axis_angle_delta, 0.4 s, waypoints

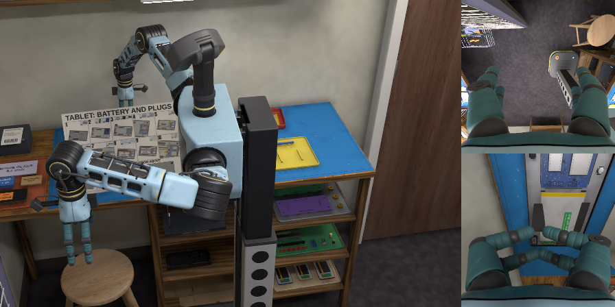R 303 -677 951, 5 0 -100, -3 100 0, 9, tips 19 -12 109, 19 13 109, -19 6 107, -19 -5 107. L 387 409 1290, 0 0 -100, 0 -100 0, 112, tips 19 66 131, 19 -66 131, -19 -66 131, -19 66 131. Base. Camera 207 1409 2227, -13 -80 -59, -99 16 1

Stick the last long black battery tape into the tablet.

right position: 1.1 0.0 -0.5; rotation: -0.43 -0.84 -0.34 0.1; gripper: 0.0; thumb: 0.0 0.6 -0.4; index: 0.0 -0.9 -0.6; middle: 0.0 -0.6 -0.4; ring: 0.0 0.6 -0.4
left position: 0.0 0.0 0.0
base: 0.0 0.0 0.0
